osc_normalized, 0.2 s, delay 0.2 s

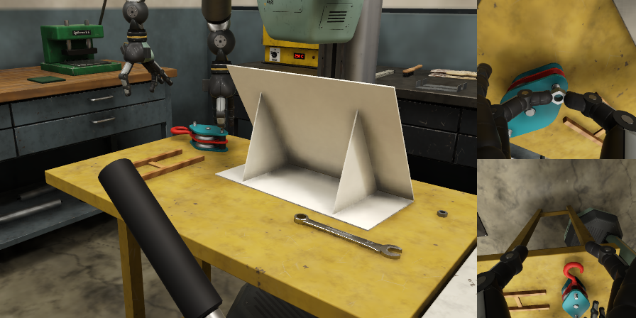R 461 -299 1002, 0 0 -100, -94 -33 0, 72, tips 0 -46 145, 23 103 129, 0 44 147, -23 102 129. L 315 -9 930, 4 8 -100, 49 87 9, 12, tips 0 18 129, 23 -83 143, 0 -12 131, -23 -92 138. Base. Camera 864 1139 1263, -44 -84 -32, -89 46 0

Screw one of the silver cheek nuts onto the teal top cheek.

[0.000, 0.000, 0.000, 0.000, 0.000, 0.000, -0.14, 0.000, 0.000, 0.000, 0.000, 0.000, 0.000, 0.000, 0.000, 0.000, 0.000, 0.000, 0.000, 0.000, -0.001, -0.010, 0.004, -0.009, 0.000, 1.00, 0.000, 0.000, 0.000, 0.000, 0.000, 0.000, 0.000, 0.000, 0.000, 0.000, 0.000, 0.000, 0.000, 0.000, 0.000]
